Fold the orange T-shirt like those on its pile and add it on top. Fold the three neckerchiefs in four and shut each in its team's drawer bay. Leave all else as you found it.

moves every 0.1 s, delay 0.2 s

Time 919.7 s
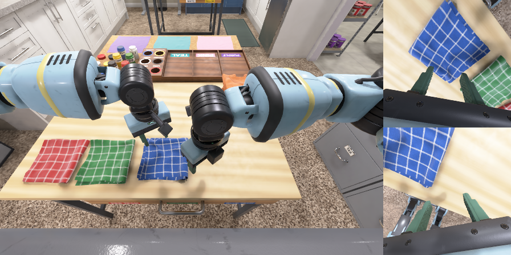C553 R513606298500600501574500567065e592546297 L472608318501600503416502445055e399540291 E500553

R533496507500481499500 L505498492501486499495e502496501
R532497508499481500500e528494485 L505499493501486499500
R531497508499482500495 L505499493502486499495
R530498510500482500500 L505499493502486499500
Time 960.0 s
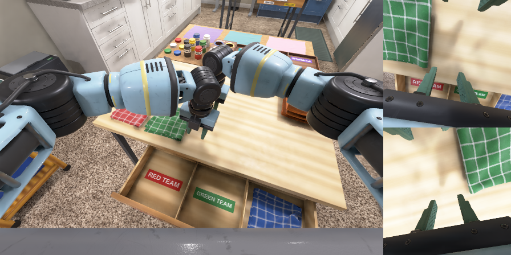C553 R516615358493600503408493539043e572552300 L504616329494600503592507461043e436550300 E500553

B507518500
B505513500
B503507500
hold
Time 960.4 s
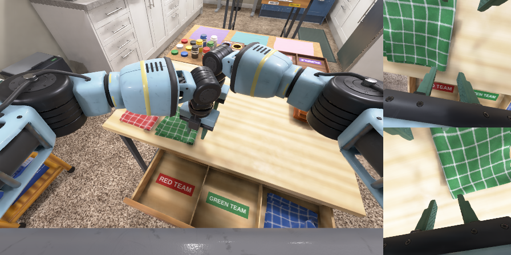C553 R516615358494600503408493539043e572552301 L504616329494600503592507461043e436550300 E500553

hold
R498507501500499500500 L498507502500499500500
R494513503500498500503 L495515504500498500503
R493517503500498499500 L495518504499497500500
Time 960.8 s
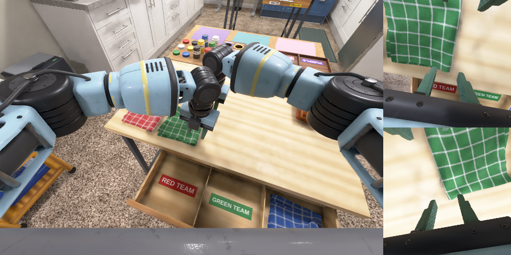C553 R516616358493600503408493538043e571553301 L504616329494600503592507461043e436551300 E500553

R496516503500498499500 L498516502500498499495
R498517501 L500517500500499499500
R500517500500500500503 L501517500
R500514500500500500503 L501515500
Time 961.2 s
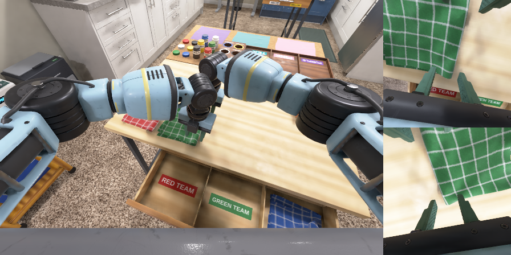C553 R513623359494600502407494536043e566557300 L503623330494600502593506464041e436555299 E500553

R501511500500500500495 L500512500
R500506500501500501500 L500506500501500501500
R500502501501500501494 L500503500501500501494
R500501501500500501500 L499503500500500501500
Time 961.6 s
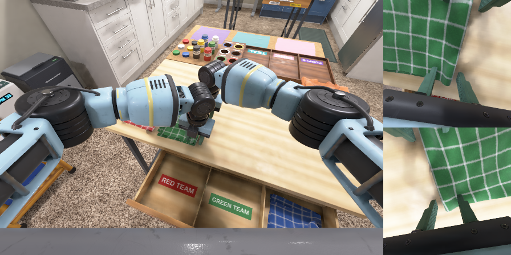C553 R514629359494600502407494536041e566559300 L503629330494600502593506464041e437558299 E500553

R498501501500500501500 L498503500500500502500
R498501501 L497502501
R497501501501500501493 L496503501500500502493
R497501502501500502500 L495503502
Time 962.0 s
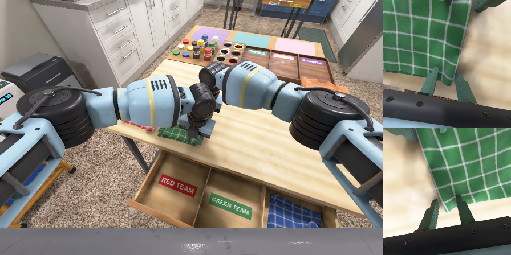C553 R513629359493600503407492536036e566560300 L503629330493600503593508464035e437558299 E500553

R497501502 L495502502501500502500
L494502502
R496501501501500502493 L494502502500499502494
R496501501 L494502502500499502500
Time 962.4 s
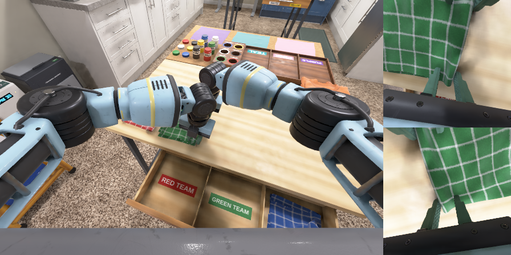C553 R513629360491600503407491536029e566560300 L502629331492600503593509464029e437558299 E500553

R497501501500500502495 L496502501501500502495
R496501501 L496502501501500502500
R497500501501500502495 L496502501501500502494
R497500501 L496503501501500503500
